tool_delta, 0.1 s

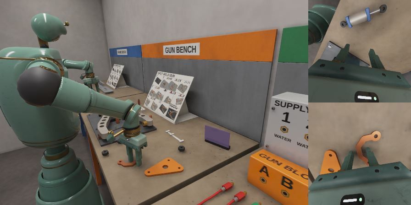R -103 423 578, 0 100 0, -76 0 66, 38. L -489 304 1296, 11 99 -7, 56 0 83, 59. Base. Camera 1287, -2 30 95, 100 6 0

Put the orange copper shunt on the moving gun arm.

R500500500500500500462 L500500500 B500500500
